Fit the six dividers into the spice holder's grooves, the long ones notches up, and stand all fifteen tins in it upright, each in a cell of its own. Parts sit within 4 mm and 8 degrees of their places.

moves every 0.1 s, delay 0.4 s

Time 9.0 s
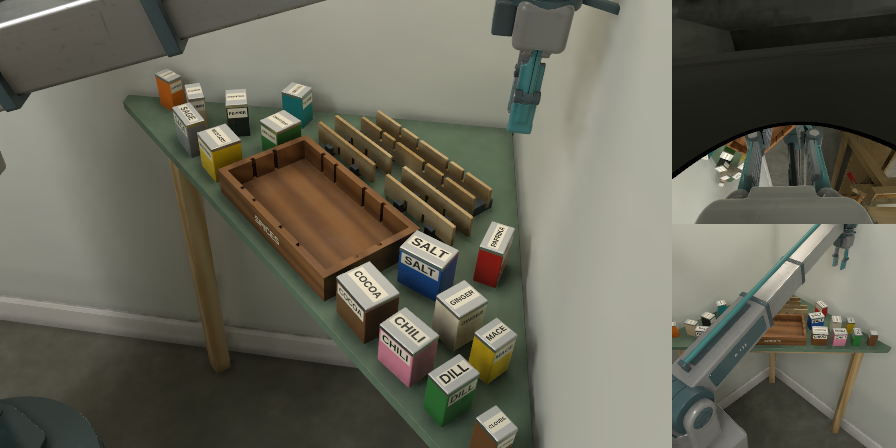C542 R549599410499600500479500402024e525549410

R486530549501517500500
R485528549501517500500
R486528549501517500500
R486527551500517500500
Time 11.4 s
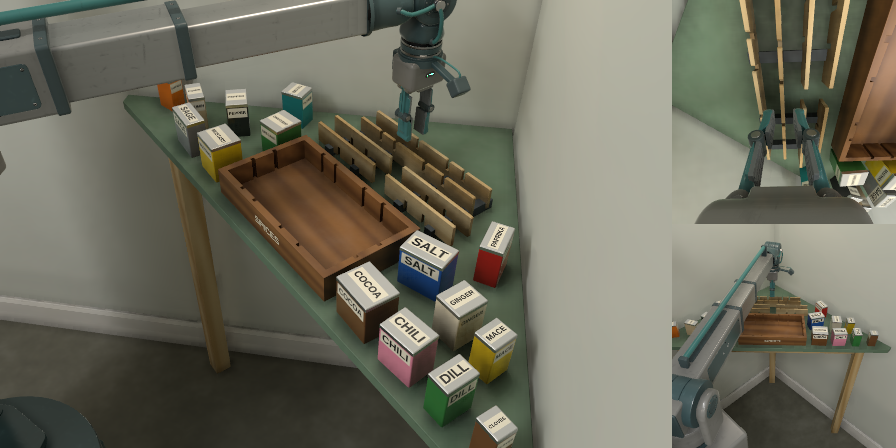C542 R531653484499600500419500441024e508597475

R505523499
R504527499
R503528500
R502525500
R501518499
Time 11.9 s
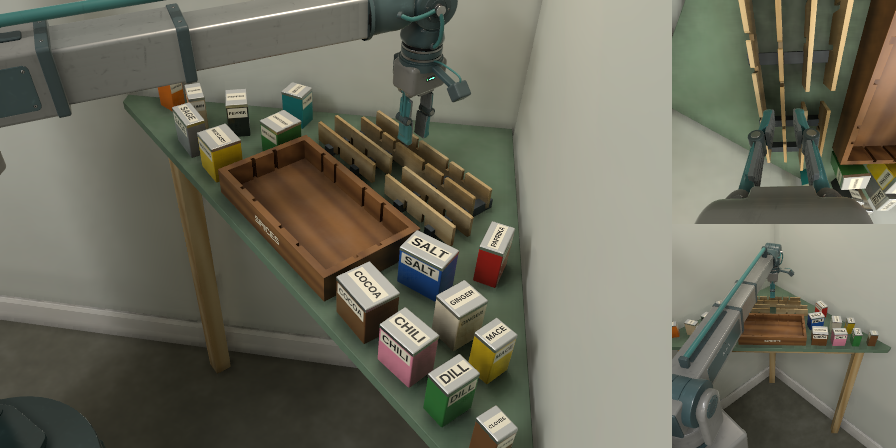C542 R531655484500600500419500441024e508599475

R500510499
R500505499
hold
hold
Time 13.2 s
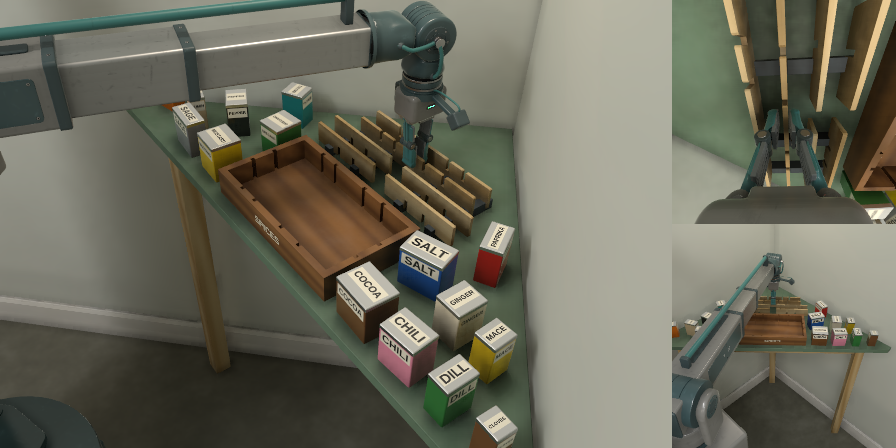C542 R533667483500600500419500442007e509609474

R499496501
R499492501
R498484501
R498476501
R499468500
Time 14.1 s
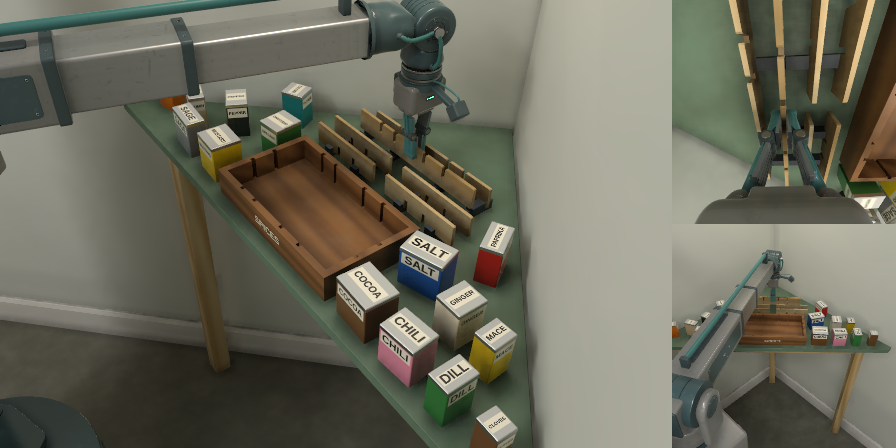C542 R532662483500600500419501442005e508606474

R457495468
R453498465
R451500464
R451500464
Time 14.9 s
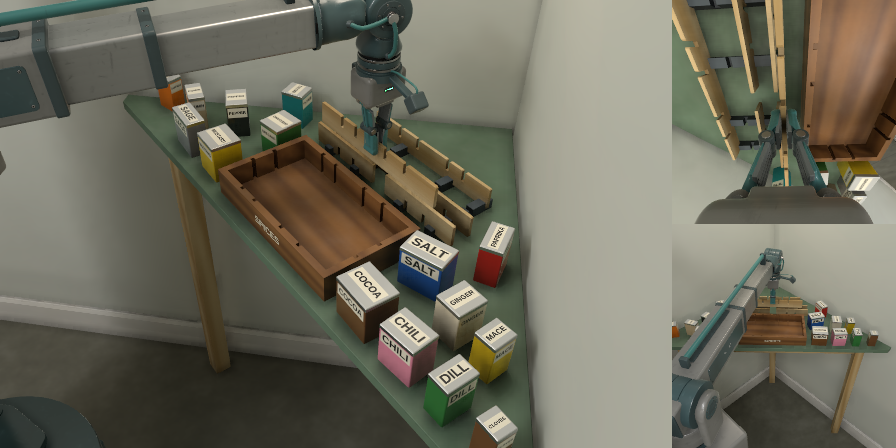C542 R513652469501600501419501442005e490596462

R473503482
R484506489
R492509495
hold
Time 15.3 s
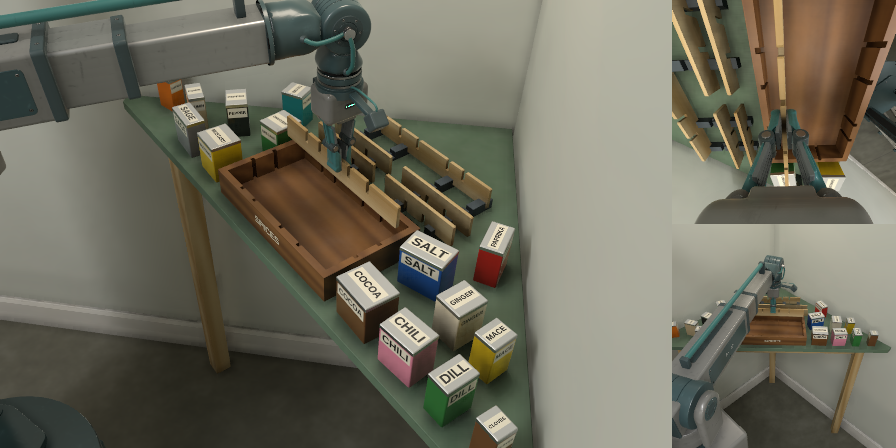C542 R498652458500600501419500442005e476596452

hold
hold
hold
R501502500
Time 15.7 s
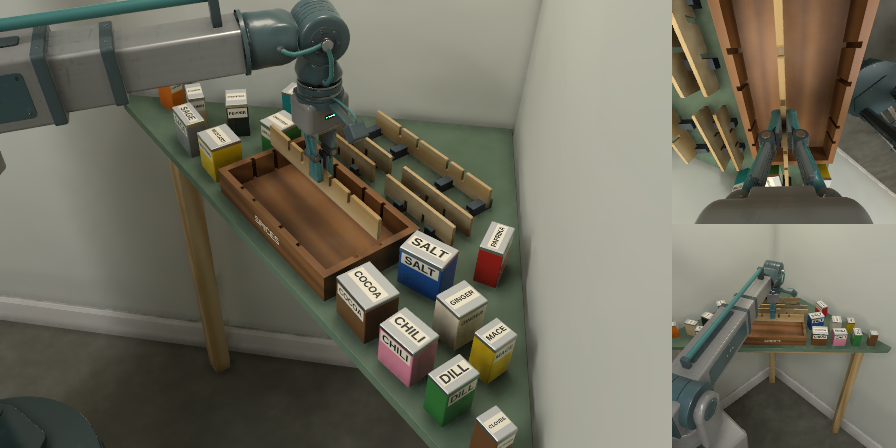C542 R493654455500600501419500442005e469598447

R501503500
R501503500500500499500
R501503500
hold
hold
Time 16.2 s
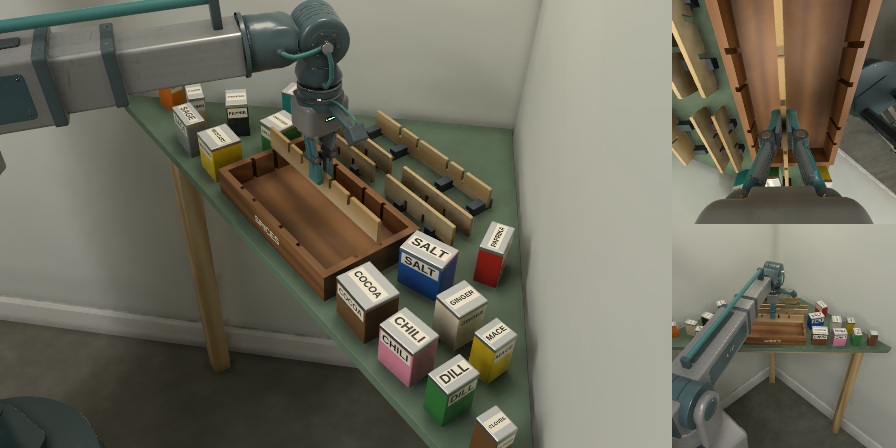C542 R493654455500600501419500442005e469598448

hold
hold
hold
hold
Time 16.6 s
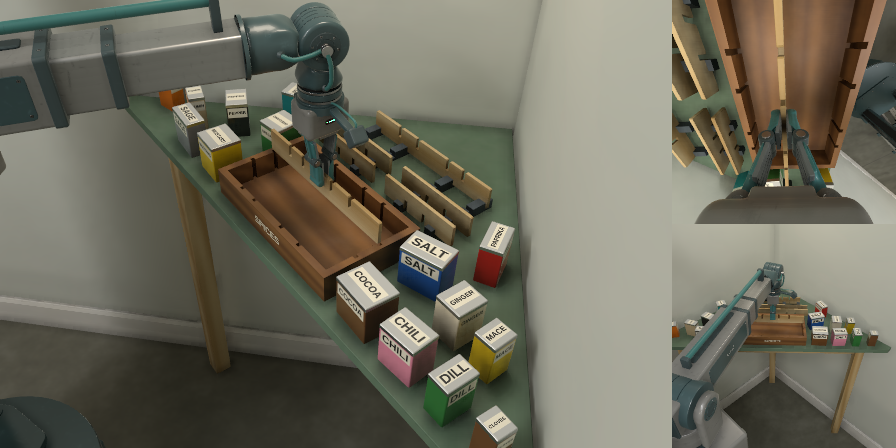C542 R493655455501600501419501442005e469599448

hold
hold
hold
R500501500499500500500
R500501499499499500500
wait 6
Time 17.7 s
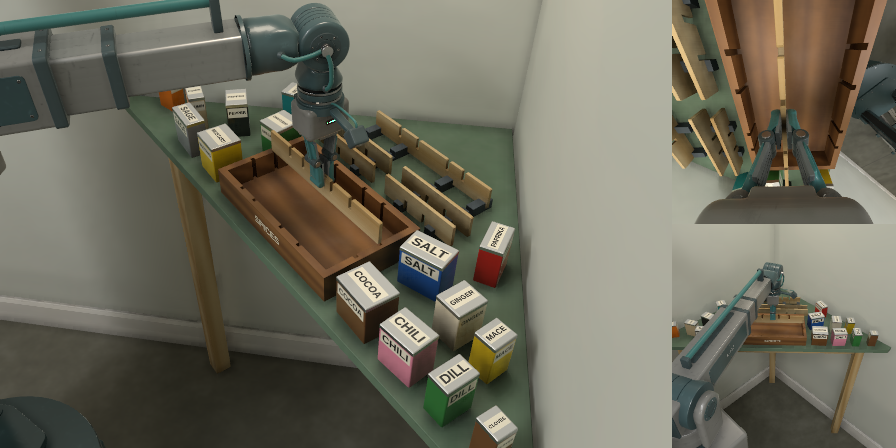C542 R493656455501600500419500441005e469600448

hold
R501500500
hold
R501501501
hold
R500502501
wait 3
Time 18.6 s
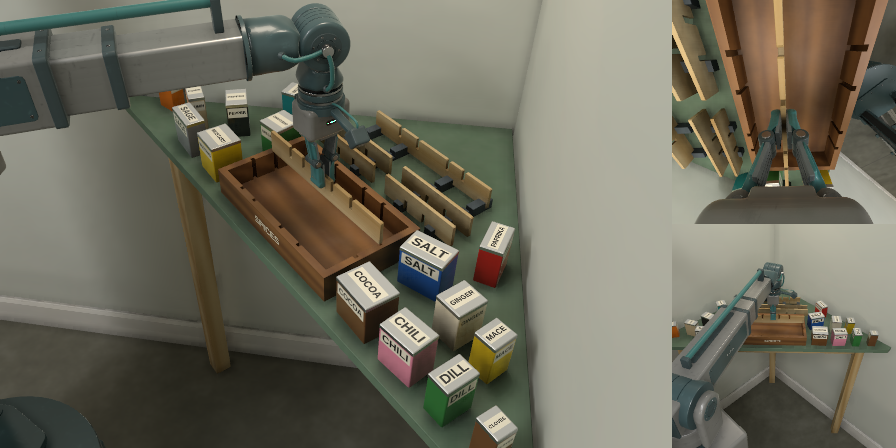C542 R493656455501600500419500441005e469600448

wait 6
R500501500
hold
R500502500
R500502500
R500502500
R500502500
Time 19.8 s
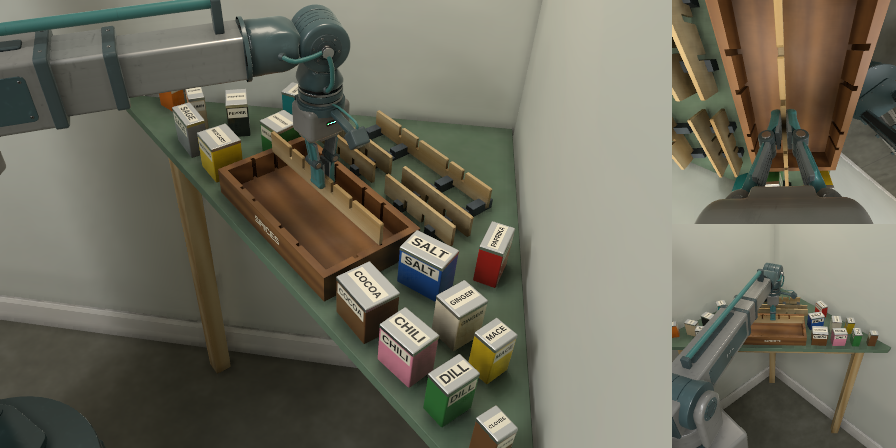C542 R493656455501600500419500441005e469600448

R501502501
R500502501
hold
R500501500
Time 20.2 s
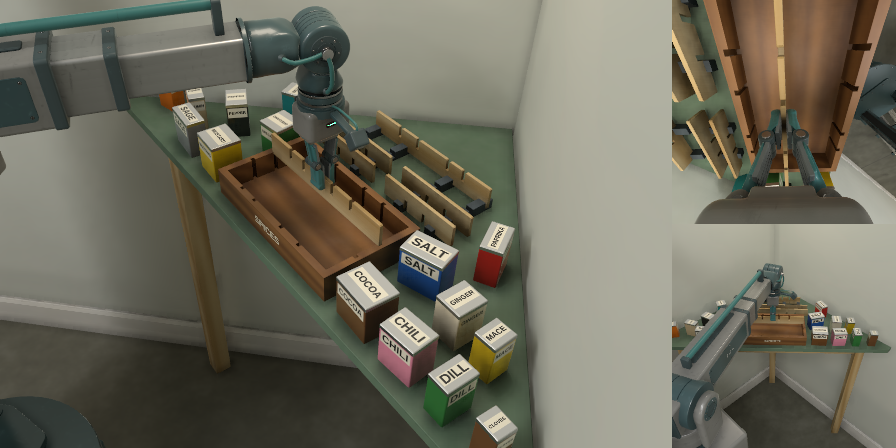C542 R493657455501600500419500441005e469601448

hold
hold
R500503500
R500507500
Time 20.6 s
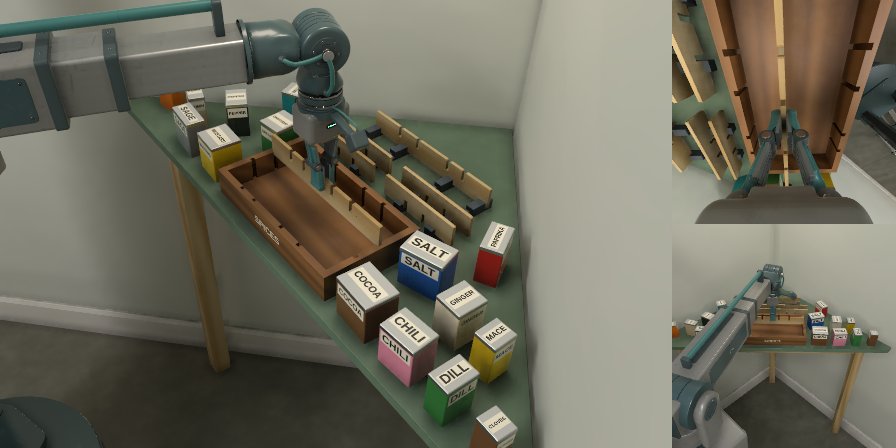C542 R493658455501600500419500441005e469601448

R500512500
R500515500
R500517500
R500516500
R500514500
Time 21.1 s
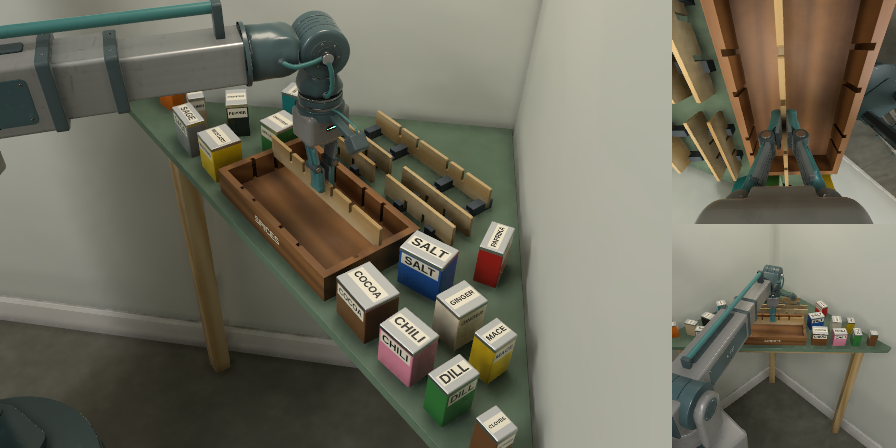C542 R493659455501600500419500441005e469602448

R500511500
R500507500
hold
hold
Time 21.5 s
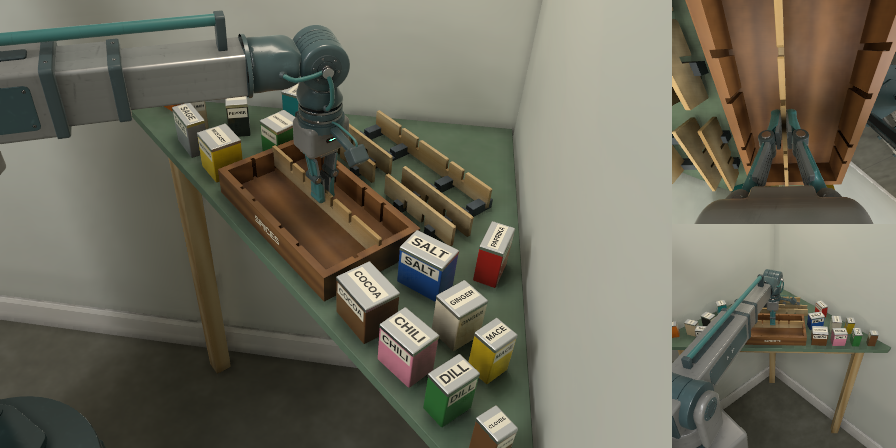C542 R493665455501600500419500441005e469607448

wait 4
R500501500499500500518
hold
hold
hold
R500500500500500500500
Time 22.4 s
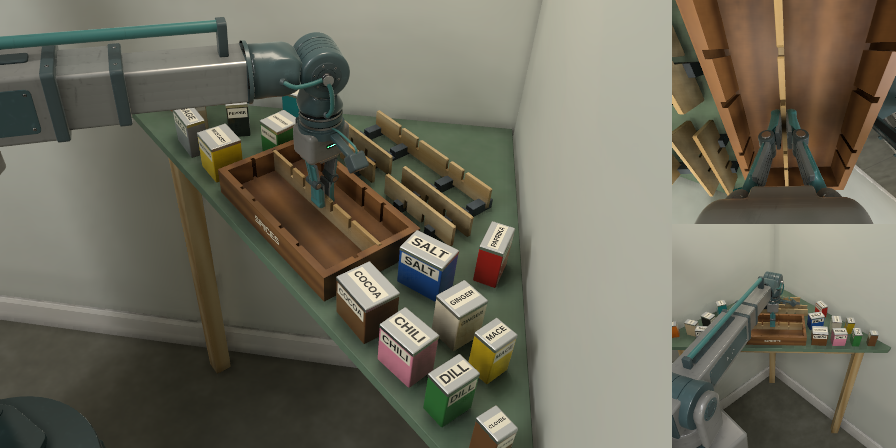C542 R493666455500600500419500441005e469608448

hold
hold
hold
R500497500
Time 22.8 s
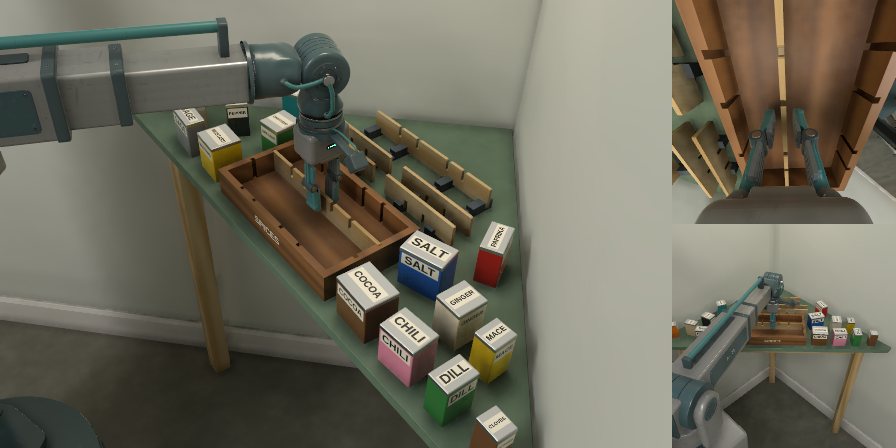C542 R493666455500600499419500441024e469609448

R500492500
R500484500
R501477501
R507474506
R516475512
R529483521
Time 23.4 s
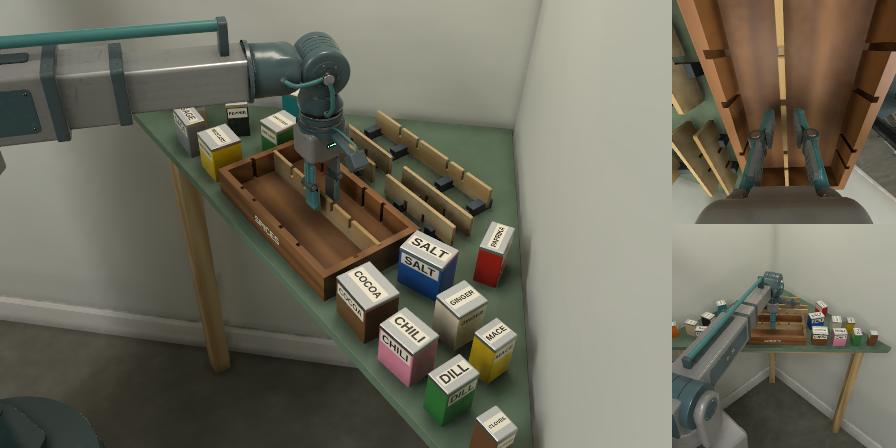C542 R493666455500600500419500441024e469608448

R539491528
R545497533
R547500535
R548501535
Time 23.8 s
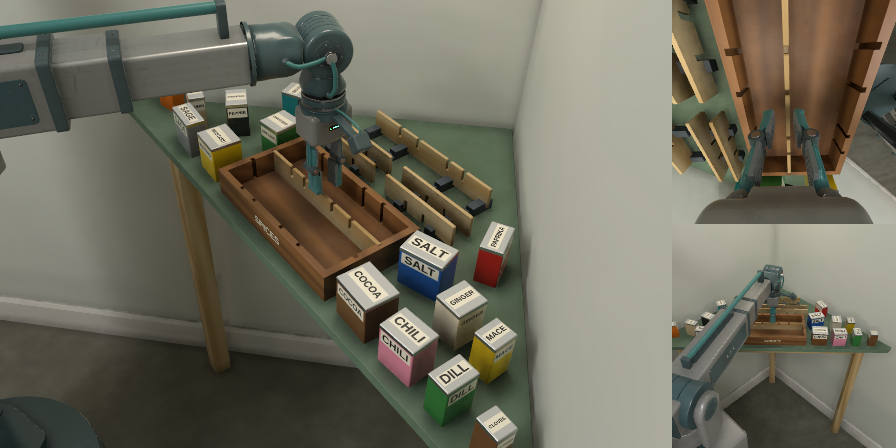C542 R495658456500600500419500441024e471601449

R549500535
R549499535
R548499535
R547500534
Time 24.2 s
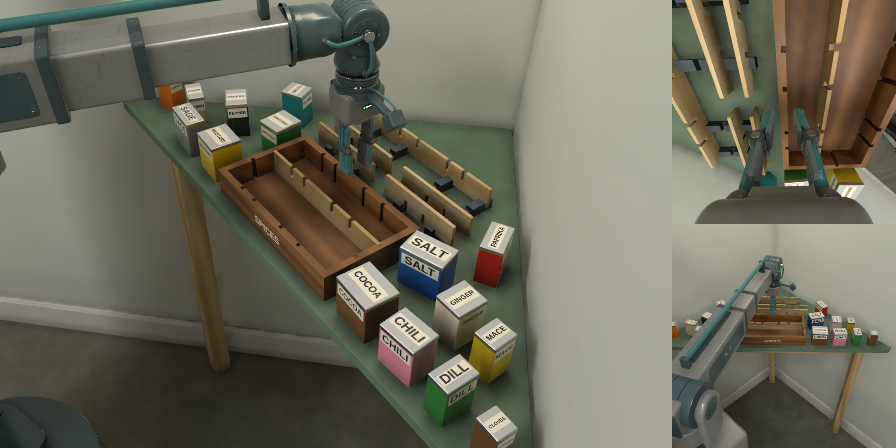C542 R510656467500600499419500441024e488600461

R545501533501500500500
R539501529
R531502523
R520504514
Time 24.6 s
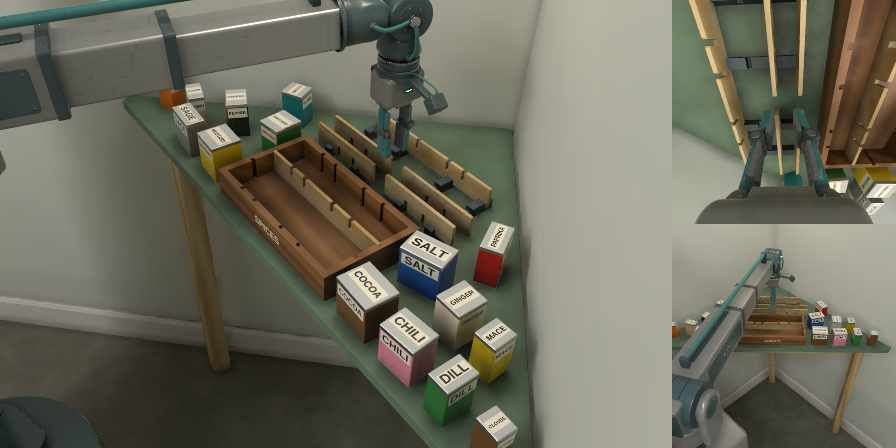C542 R524656477500600499419500441024e500599469

R510506507
R504506502
hold
hold
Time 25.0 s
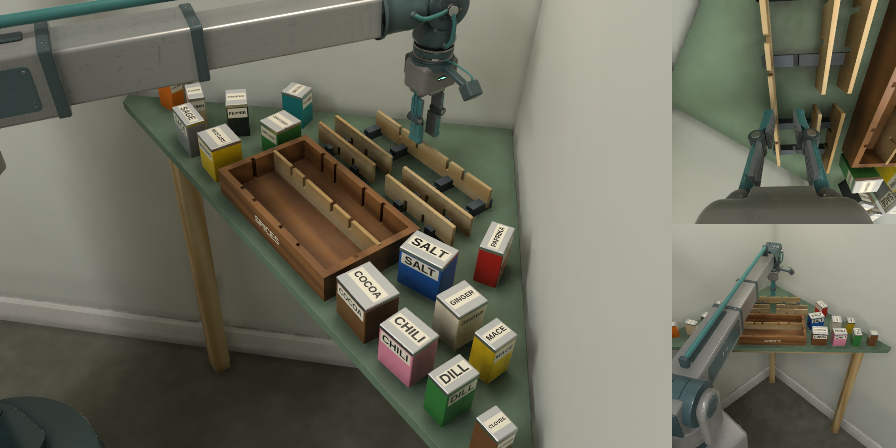C542 R537656487500600500419500441024e514600478

R500500500
hold
hold
hold
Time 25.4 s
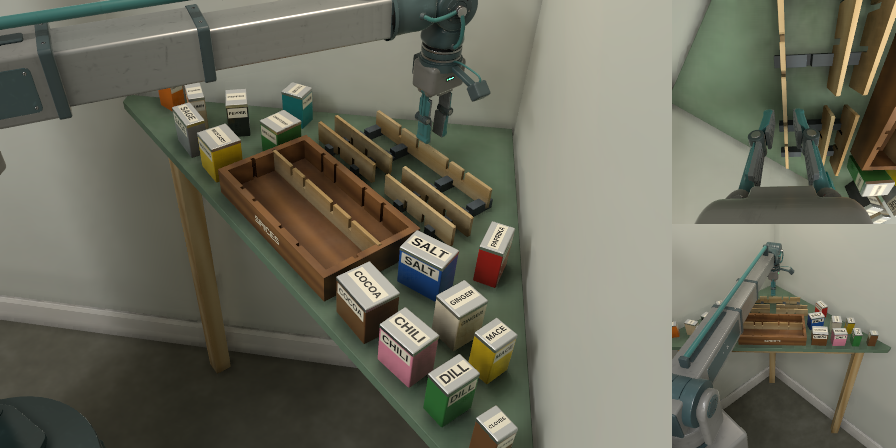C542 R540658489500600500419500441024e517601480

R499503500
R499506500
R498511500500501500500
R499516500
R499520500
R500521500
R500517500
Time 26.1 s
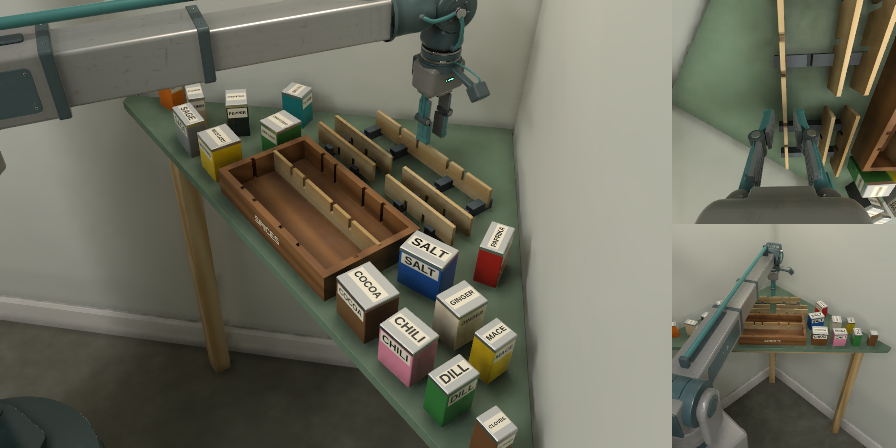C542 R540659489500600500419500441024e516602480

R500512500
hold
hold
hold
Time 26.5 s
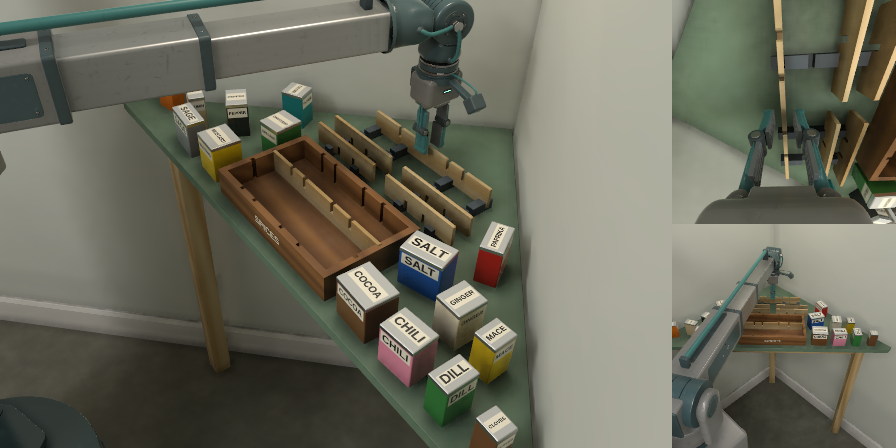C542 R539664489500600500419500442024e516607480

hold
R500500500500500500476
hold
hold
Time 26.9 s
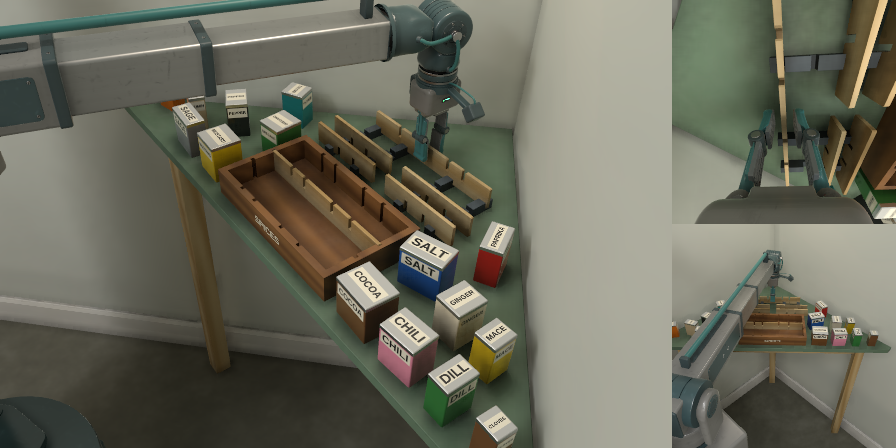C542 R539667489500600500419500442024e516609480

hold
hold
hold
hold
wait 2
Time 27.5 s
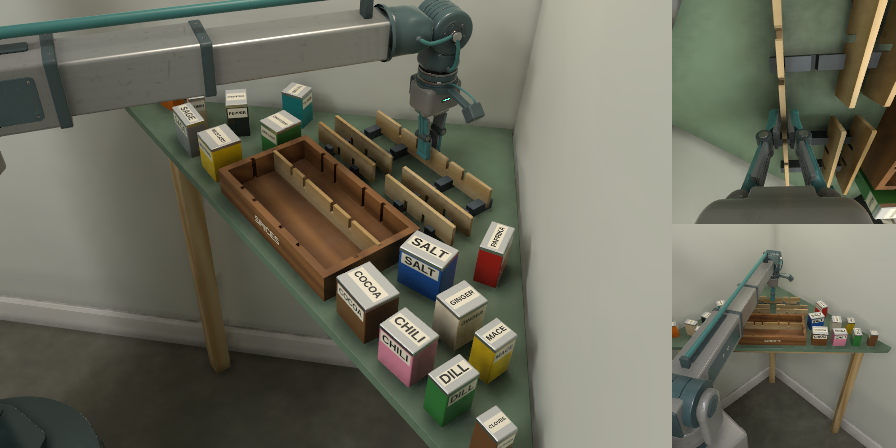C542 R539667489500600500419500442006e516609480

hold
R500496499
R500491499
R500482500
R500473501
R500463501
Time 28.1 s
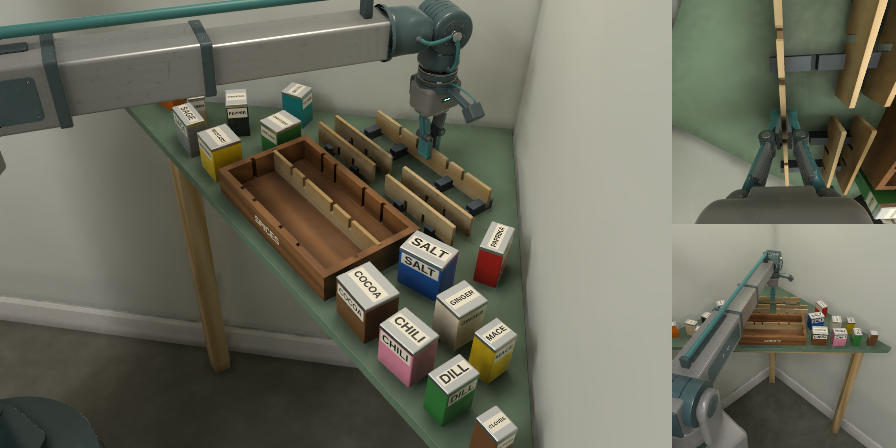C542 R539667489500600500419500442005e516609480

R499456500500499500500
R495460497500495501500
R492468494500490501500
R489480492500484500500
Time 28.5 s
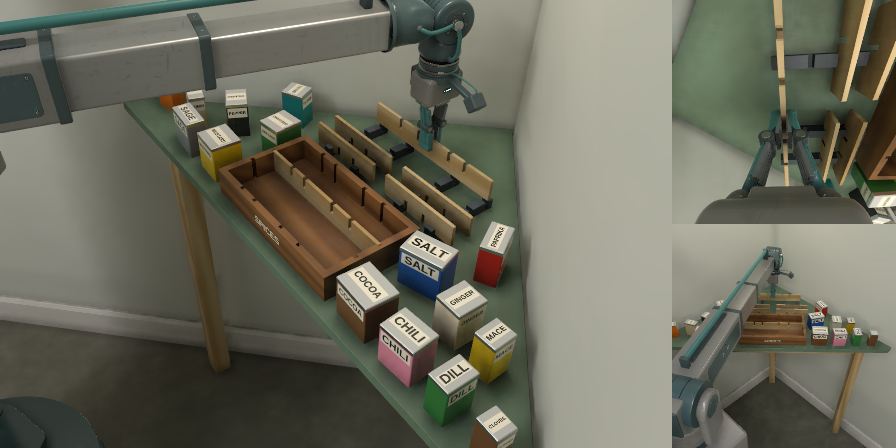C542 R539661489500600500419500442005e516606480

R488488491500480500500
R487493491500477500500
R487496490500476500500
R487499490500476500500
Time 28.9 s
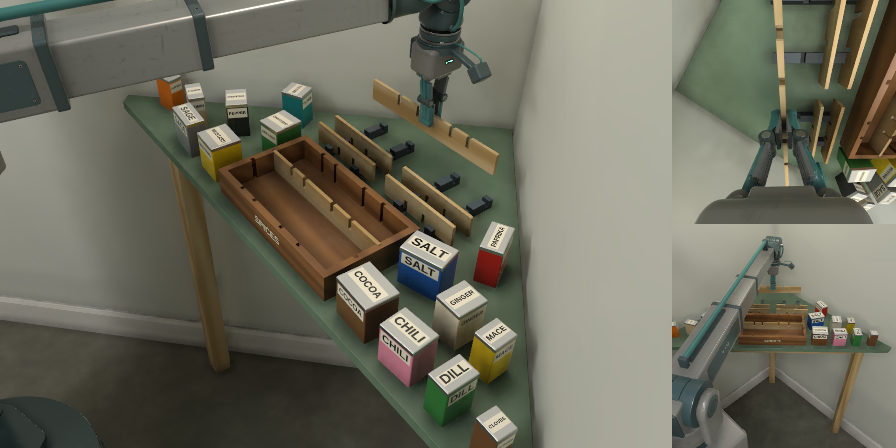C542 R538649488499600500423500437005e515594479

R487500490500476500500
R486501490500475500500
R485500490500475500500
R485500490500475500500
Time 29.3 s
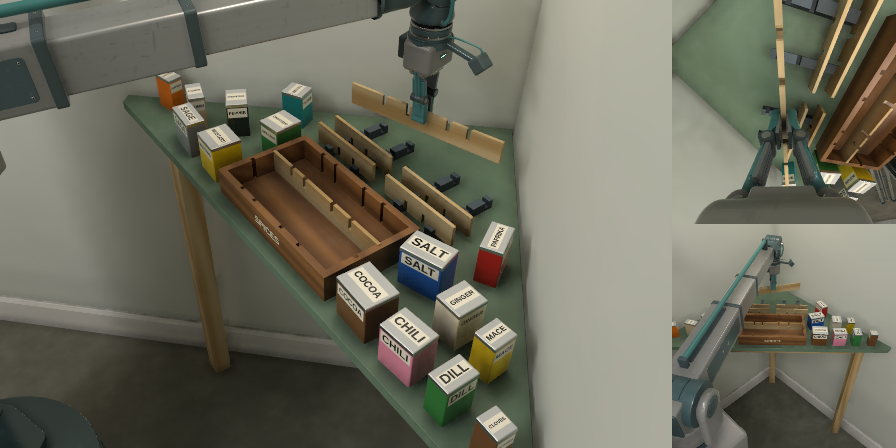C542 R534646485500600500441500419005e511591476

R485500490500476500500
R485501490500476500500
R485501489500476500500
R485500489500475500500
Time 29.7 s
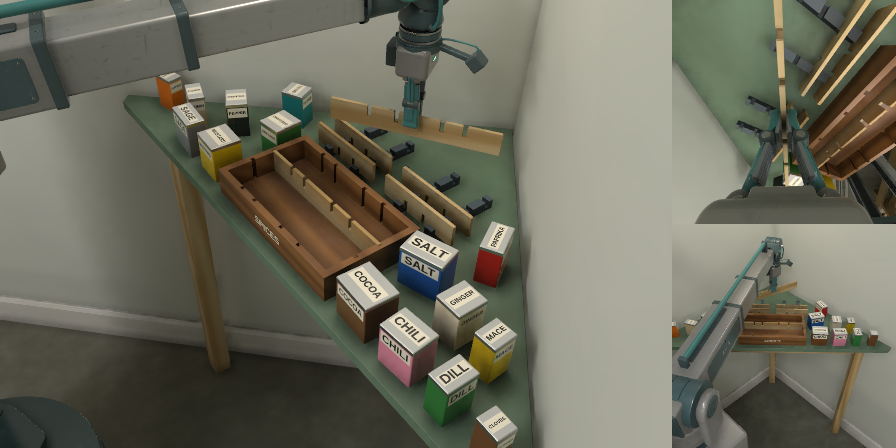C542 R529646481500600500465500406005e506591473

R485499488500475500500
R485499489500475500500
R485500489500476500500
R486500489501476500500
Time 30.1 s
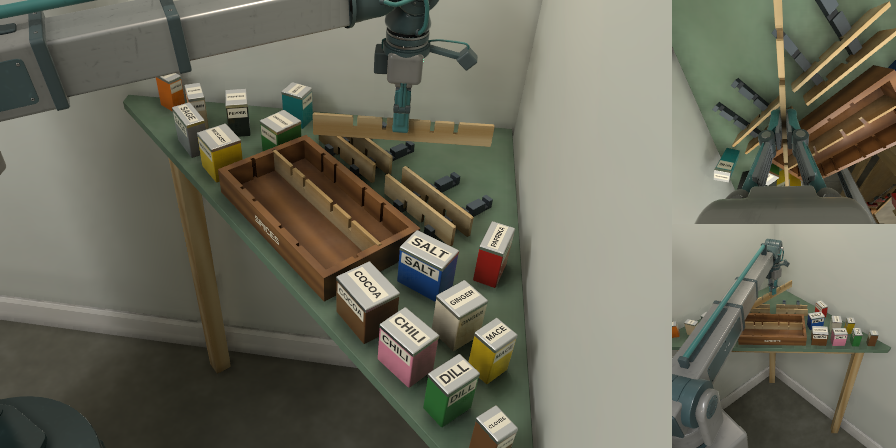C542 R524647478500600500492500400005e501592470

R486500489500476500500
R485499489500475500500
R485499490500475500500
R485499490500475500500
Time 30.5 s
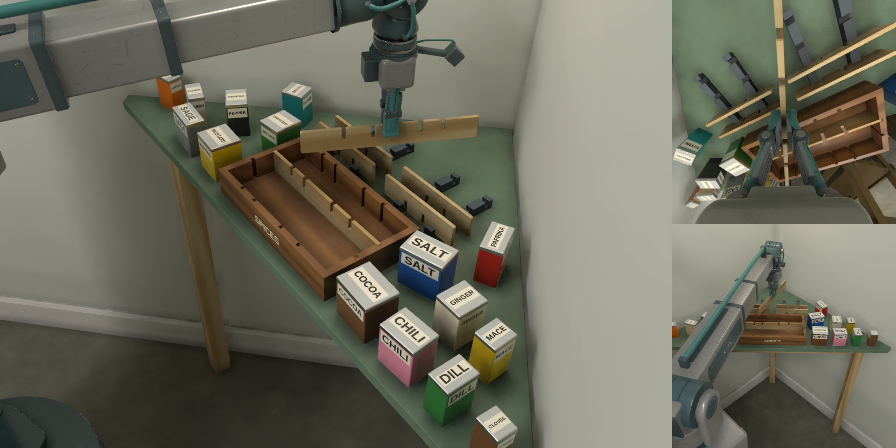C542 R519647474500600500520500402005e496592466

R485499490500476500500
R485499489500476500500
R484500489500476500500
R484500489500475500500
